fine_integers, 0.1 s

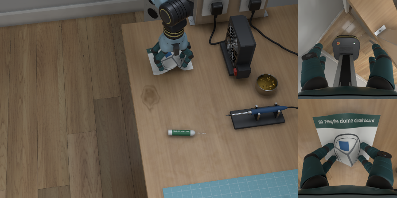R 262 -511 16, 0 0 -100, 68 73 0, 60, tips 19 -39 131, 19 37 131, -19 37 131, -19 -37 131. L 347 -17 101, 0 0 -100, 0 -100 0, 112, tips 19 66 131, 19 -66 131, -19 -66 131, -19 66 131. Camera 732 -1248 1121, -33 44 -83, 80 60 -1
26181,-51063,1595,-11506,-29226,47,6017,1853,-3924,13116,1857,3713,13102,-1857,3668,13107,-1857,-3703,13108,34746,-1713,10107,-31392,-1,36,11170,1857,6612,13103,1857,-6616,13100,-1857,-6616,13100,-1857,6616,13100

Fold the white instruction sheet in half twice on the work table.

26209,-51057,2055,-11500,-29231,53,4881,1853,-3323,13066,1857,3017,13052,-1857,3019,13057,-1857,-3010,13057,34742,-1713,10109,-31404,-2,18,11170,1857,6612,13103,1857,-6616,13100,-1857,-6616,13100,-1857,6616,13100
